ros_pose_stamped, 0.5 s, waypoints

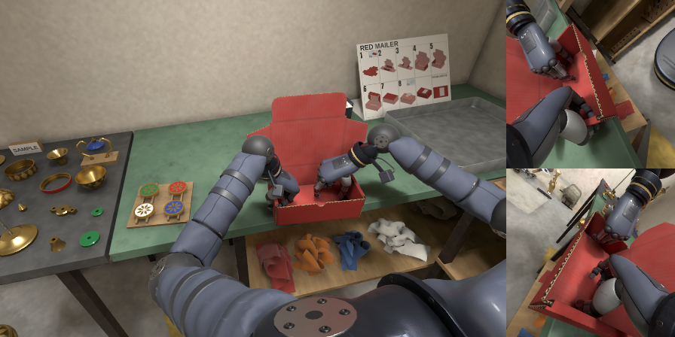R 562 -37 859, 15 -1 -99, 18 98 2, 33, tips 19 12 125, 15 76 126, 6 44 74, -10 40 67, -21 39 60. L 550 121 863, 13 25 -96, -12 96 24, 2, tips 14 -30 123, 18 -48 119, 6 -45 63, -11 -46 59, -22 -43 50. Base. Camera 11 282 1444, 77 -14 -62, -21 -98 -4
right_pose: {position: {x: 0.5619, y: -0.0366, z: 0.8591}, orientation: {x: 0.091, y: 0.993, z: 0.004, w: 0.073}}
right_gripper: {position: 0.0329}
right_thumb: {thumb_x: 0.0192, thumb_y: 0.0120, thumb_z: 0.1246}
right_index: {index_x: 0.0150, index_y: 0.0761, index_z: 0.1256}
right_middle: {middle_x: 0.0065, middle_y: 0.0437, middle_z: 0.0743}
right_ring: {ring_x: -0.0100, ring_y: 0.0400, ring_z: 0.0665}
right_little: {little_x: -0.0215, little_y: 0.0388, little_z: 0.0597}
left_pose: {position: {x: 0.5500, y: 0.1210, z: 0.8632}, orientation: {x: -0.051, y: 0.988, z: 0.124, w: 0.071}}
left_gripper: {position: 0.0019}
left_thumb: {thumb_x: 0.0140, thumb_y: -0.0298, thumb_z: 0.1227}
left_index: {index_x: 0.0181, index_y: -0.0480, index_z: 0.1190}
left_middle: {middle_x: 0.0064, middle_y: -0.0454, middle_z: 0.0628}
left_ring: {ring_x: -0.0108, ring_y: -0.0457, ring_z: 0.0590}
left_little: {little_x: -0.0221, little_y: -0.0426, little_z: 0.0496}
base: {forward: 0.0000, left: 0.0000, turn_left: 0.000}

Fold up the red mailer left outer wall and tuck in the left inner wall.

right_pose: {position: {x: 0.6267, y: -0.0441, z: 0.8515}, orientation: {x: 0.097, y: 0.993, z: 0.008, w: 0.070}}
right_gripper: {position: 0.0339}
right_thumb: {thumb_x: 0.0166, thumb_y: 0.0117, thumb_z: 0.1251}
right_index: {index_x: 0.0150, index_y: 0.0763, index_z: 0.1253}
right_middle: {middle_x: 0.0064, middle_y: 0.0439, middle_z: 0.0736}
right_ring: {ring_x: -0.0100, ring_y: 0.0391, ring_z: 0.0669}
right_little: {little_x: -0.0213, little_y: 0.0388, little_z: 0.0597}
left_pose: {position: {x: 0.6078, y: 0.1178, z: 0.8590}, orientation: {x: -0.055, y: 0.990, z: 0.116, w: 0.064}}
left_gripper: {position: 0.0000}
left_thumb: {thumb_x: 0.0205, thumb_y: -0.0678, thumb_z: 0.1049}
left_index: {index_x: 0.0216, index_y: -0.0326, index_z: 0.1094}
left_middle: {middle_x: 0.0064, middle_y: -0.0454, middle_z: 0.0629}
left_ring: {ring_x: -0.0110, ring_y: -0.0439, ring_z: 0.0579}
left_little: {little_x: -0.0219, little_y: -0.0422, little_z: 0.0505}
